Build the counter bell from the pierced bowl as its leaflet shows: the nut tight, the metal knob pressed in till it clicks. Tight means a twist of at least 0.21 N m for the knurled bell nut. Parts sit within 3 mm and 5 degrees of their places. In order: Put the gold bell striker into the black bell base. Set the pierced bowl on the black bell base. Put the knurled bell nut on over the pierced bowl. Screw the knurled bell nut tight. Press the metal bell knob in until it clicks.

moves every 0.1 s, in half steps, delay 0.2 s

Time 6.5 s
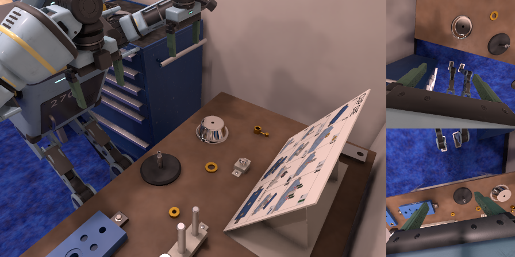C541 R446595391500600500559500581110e396576344 L496593453500600500442500419110e504574521

hold
E490496
E465486
E432472
E403460
E389454
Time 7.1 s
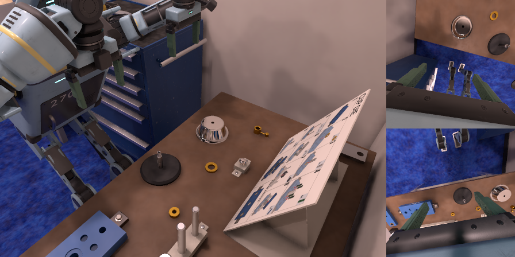C541 R446595391500600500559500581110e396576344 L496593453500600500442500419110e504574521

E396457
E421468
hold
hold
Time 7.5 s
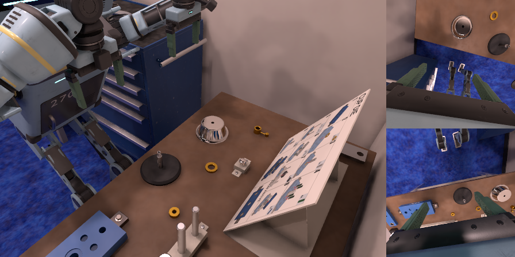C541 R446595391500600500559500581110e396576344 L496593453500600500442500419110e504574521

hold
hold
hold
hold
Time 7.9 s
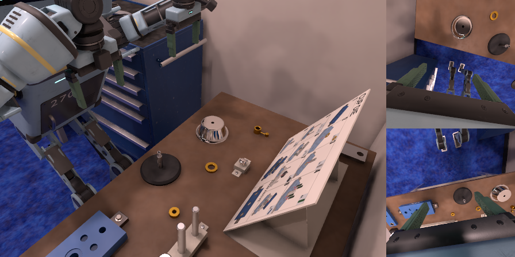C541 R446595391500600500559500581110e396576344 L496593453500600500442500419110e504574521

hold
B504500500
B515500500
B531500500
B544500500
B549500500
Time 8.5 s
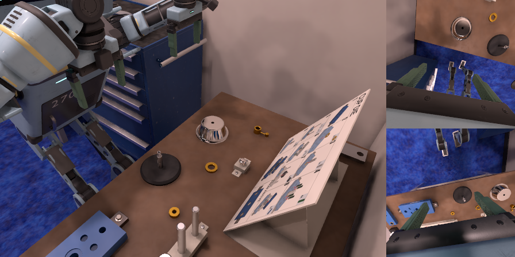C541 R448595390501600500559500581110e398576343 L498593451500600500442500419110e506574519

B544500500
B531500500
B513500500
hold
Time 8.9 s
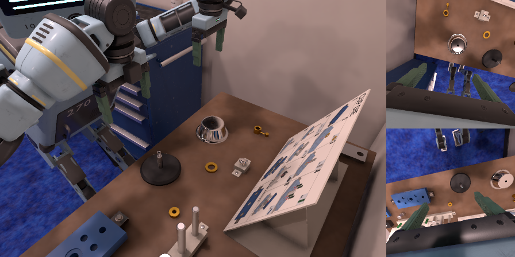C541 R466596377500600500559500581110e414576332 L516594439500600500442500419110e521574508

hold
hold
hold
hold
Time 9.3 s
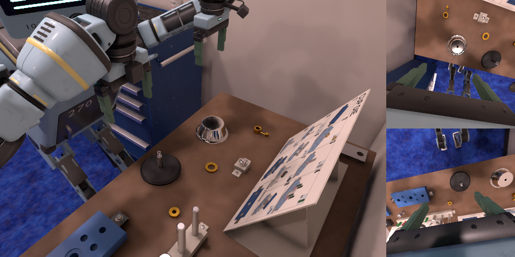C541 R466595377500600500559500581110e416576330 L516593439500600500441500419110e524574506

hold
hold
E509504
E533515
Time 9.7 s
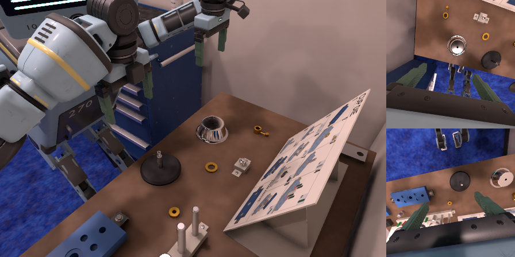C541 R466595377500600500559500581110e416576330 L516593438500600500442500419110e524574506

E565531
E593545
E606552
E597548
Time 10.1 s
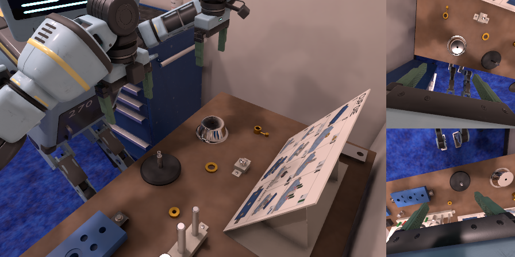C541 R466595377500600500559500581110e416576330 L516593438500600500442500419110e524574506

E568533
hold
hold
hold
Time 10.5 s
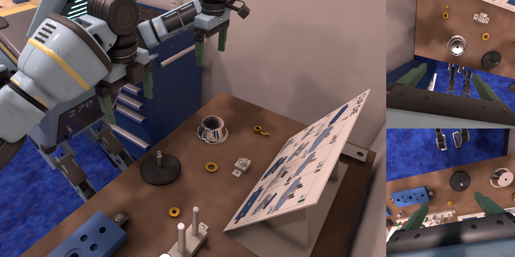C541 R466595377500600500559500581110e416576330 L516593438500600500442500419110e524574506

hold
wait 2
R498502496 L504502498
R498504492500498500495e488494495 L508506498500500500495e497496504
R495510487e479492491 L514512497e498498505
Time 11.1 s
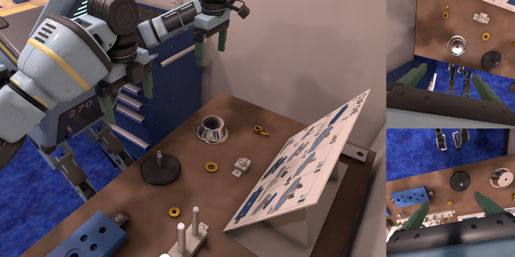C541 R466595377500600500559500581110e416576330 L516593438500600500442500419110e524574506

R490514482500498500493e475494486 L520514496500500500494
R488516474500496500500e471496484 L529520491
R487520468500494500493e462494480 L535524490500500500493e503508501
R485526463500492500500e455496479 L540530490e503508501
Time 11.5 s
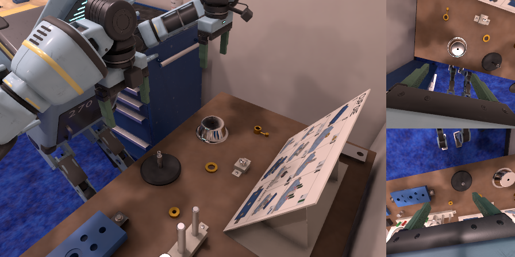C541 R465597374500600500558500582099e412575328 L519595438500600500442500419100e524574507

R481528460500492500492e452498478 L544534490499500498492
R480530459500492500500e450498479 L548538488
R479530457500492500492e451500481 L551540486500500500492e503504496
R478530455500492500500e456514478 L551542484e501502493
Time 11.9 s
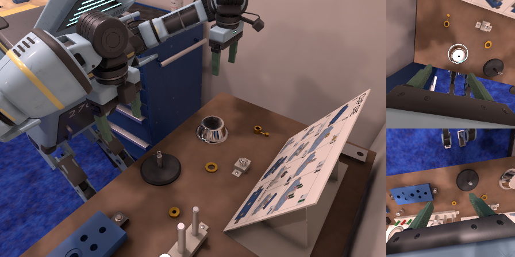C541 R462603367500600500553500585084e403574324 L527602435500600500441500419084e524577506

R478528455500492500492e461524478 L551538484500500500492
R477530453500492500500e462526480 L552540483
R479532452500492500492 L552540483499500498492
R482532453500492500500 L551540486
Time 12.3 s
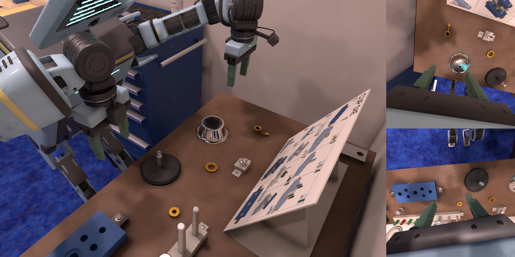C541 R457609357500600500548500588068e394577319 L538610432499600500441500419068e525578504

R480530454500492500490 L551538489499500498490
R482528453498492501500 L547542490
R482528455498492501500 L542548489500500500500
R482530455500492500500 L534554491
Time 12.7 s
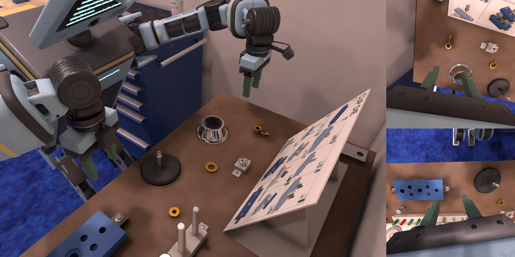C541 R452616347500600500543500590050e385583315 L550619429500600500441500419050e527583500

R482528458500492500500 L524554494
R482524462500492500500 L512550496
R485520467500494500500 L505544497
R488518474500496500500 L502538499
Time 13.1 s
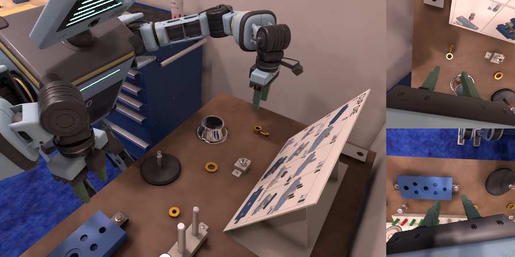C541 R448622338500600500537500593050e378588313 L557630427499600500441500419050e528588497

R491514480500496500500e484502500 L500532500
R494510485 L500522500e500504504
R495504491498498501500 L500514500
R498502496
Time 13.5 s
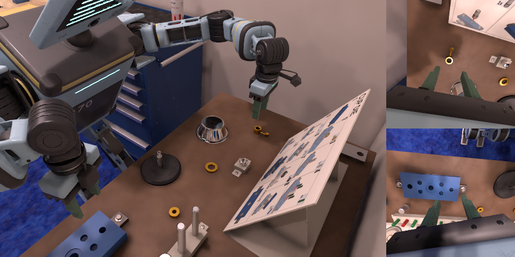C541 R446626332500600500533500594050e374591313 L557638426500600500441500419050e529592498

R499502498500500500500
hold
L500500500
hold
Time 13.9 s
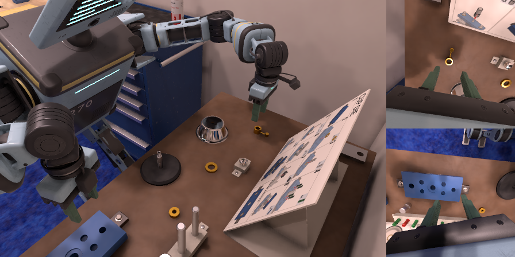C541 R445627331500600500532500595050e373591313 L557640426500600500441500419050e529592498

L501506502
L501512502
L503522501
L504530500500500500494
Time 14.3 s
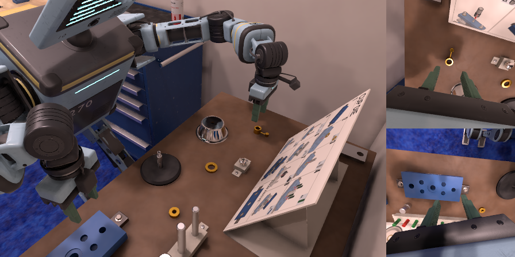C541 R445627330500600500532500595050e372591313 L558641427500600500441500419050e529592498

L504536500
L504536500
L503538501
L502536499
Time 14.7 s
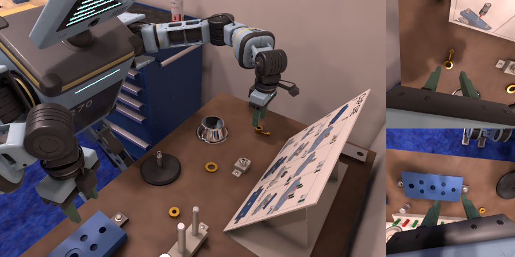C541 R445627331500600500532500595050e372591313 L558647427500600500441500419044e529595498

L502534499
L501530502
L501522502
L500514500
